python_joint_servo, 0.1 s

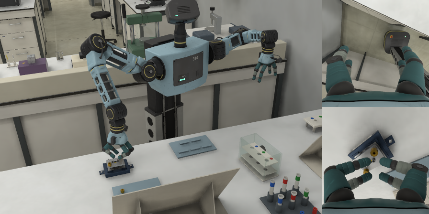R joints 23 134 -66 131 -84 37 153, 236 -507 64, 8 -12 -99, 82 57 0, 15, tips 19 -16 109, 19 15 109, -19 15 109, -19 -15 109. L joints 97 110 -77 134 -78 106 -64, 278 402 211, 0 0 -100, 0 -100 0, 112, tips 19 66 131, 19 -66 131, -19 -66 131, -19 66 131. Torso joints 756. Base. Camera 1361 -1053 988, -72 50 -48, 59 81 -4
right.servo_j([0.399, 2.340, -1.151, 2.286, -1.473, 0.639, 2.678])
right.gripper.move(0.015)
right.move_thumb(0.019, -0.016, 0.109)
right.move_index(0.019, 0.015, 0.109)
right.move_middle(-0.019, 0.015, 0.109)
right.move_ring(-0.019, -0.015, 0.109)
left.servo_j([1.695, 1.911, -1.341, 2.336, -1.356, 1.850, -1.121])
left.gripper.move(0.112)
left.move_thumb(0.019, 0.066, 0.131)
left.move_index(0.019, -0.066, 0.131)
left.move_middle(-0.019, -0.066, 0.131)
left.move_ring(-0.019, 0.066, 0.131)
torso.move(0.756)
base.move(0.000, 0.000, 0.000)

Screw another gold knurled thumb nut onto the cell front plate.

right.servo_j([0.457, 2.245, -1.085, 2.152, -1.354, 0.751, 2.217])
right.gripper.move(0.016)
right.move_index(0.019, 0.016, 0.109)
right.move_middle(-0.019, 0.016, 0.109)
right.move_ring(-0.019, -0.016, 0.109)
left.servo_j([1.695, 1.910, -1.340, 2.336, -1.355, 1.850, -1.119])
